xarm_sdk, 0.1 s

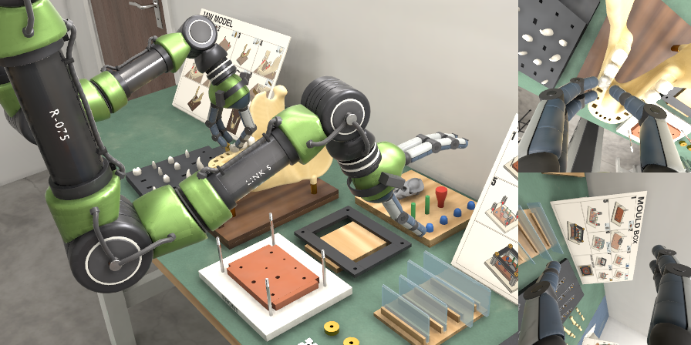R 586 -335 261, 86 -18 -48, 49 -1 87, 126, tips 0 -75 146, 12 74 147, -12 74 147. L 544 194 162, 0 9 -100, 43 -90 -8, 15, tips 0 15 145, 12 -17 146, -12 -17 146. Base. Camera -93 -938 809, 45 74 -49, 82 -57 -10
right.set_servo_cartesian([586.3, -334.5, 261.2, 118.9, 4.6, 80.9])
right.set_gripper_position(850)
right.move_thumb(0.0, -74.9, 145.6)
right.move_index(11.5, 73.7, 146.7)
right.move_middle(-11.5, 73.7, 146.7)
left.set_servo_cartesian([543.9, 193.8, 161.7, -175.4, -1.9, 25.6])
left.set_gripper_position(104)
left.move_thumb(0.0, 15.3, 144.8)
left.move_index(11.5, -17.2, 145.6)
left.move_middle(-11.5, -17.2, 146.3)
base.move(0.0, 0.0, 0.0)

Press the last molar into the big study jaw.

right.set_servo_cartesian([586.5, -334.7, 261.0, 118.9, 4.6, 80.9])
right.move_thumb(0.0, -74.8, 145.6)
right.move_index(11.5, 73.6, 146.8)
right.move_middle(-11.5, 73.6, 146.8)
left.set_servo_cartesian([534.6, 210.4, 177.2, -175.4, -1.9, 25.3])
left.set_gripper_position(120)
left.move_thumb(0.0, 18.0, 144.8)
left.move_index(11.5, -17.2, 146.1)
left.move_middle(-11.5, -17.0, 146.4)
base.move(-0.1, 0.2, 0.0)
